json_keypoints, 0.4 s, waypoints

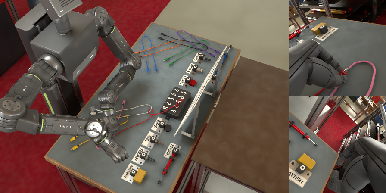R 491 -315 197, 0 0 -100, 100 0 0, 5, tips 15 26 91, 15 52 92, 5 37 62, -8 34 56, -18 32 50. L 325 -176 31, -14 -37 -92, -90 44 -4, 2, tips 13 -29 105, 13 -50 107, 5 -37 57, -8 -35 51, -18 -34 46. Base. Camera 908 -805 1381, -31 54 -78, 88 46 -3
{"right": {"points": [490.8, -314.8, 317.3, 477.8, -314.6, 197.3, 503.3, -314.6, 197.3], "thumb": [14.7, 26.3, 90.5], "index": [15.0, 52.2, 91.7], "middle": [5.3, 36.5, 62.3], "ring": [-8.2, 33.8, 55.7], "little": [-18.1, 32.4, 49.7]}, "left": {"points": [341.6, -131.5, 141.7, 314.9, -171.0, 31.0, 334.5, -180.5, 31.8], "thumb": [12.6, -28.9, 105.2], "index": [12.9, -49.8, 106.7], "middle": [5.5, -36.7, 57.2], "ring": [-8.2, -34.7, 50.5], "little": [-17.6, -34.2, 45.8]}, "base": [0.0, 0.0, 0.000]}

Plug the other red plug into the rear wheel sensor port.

{"right": {"points": [490.9, -314.7, 317.2, 478.1, -314.6, 197.3, 503.2, -314.6, 197.2], "thumb": [14.8, 26.4, 90.5], "index": [14.9, 52.7, 91.4], "middle": [4.6, 36.5, 62.1], "ring": [-8.8, 33.8, 55.3], "little": [-17.9, 32.4, 49.7]}, "left": {"points": [341.0, -132.4, 129.7, 315.0, -172.2, 19.1, 333.0, -181.0, 19.8], "thumb": [13.8, -36.7, 103.1], "index": [14.0, -42.3, 104.3], "middle": [5.4, -36.7, 56.6], "little": [-17.3, -34.2, 45.9]}, "base": [0.0, -0.1, 0.000]}
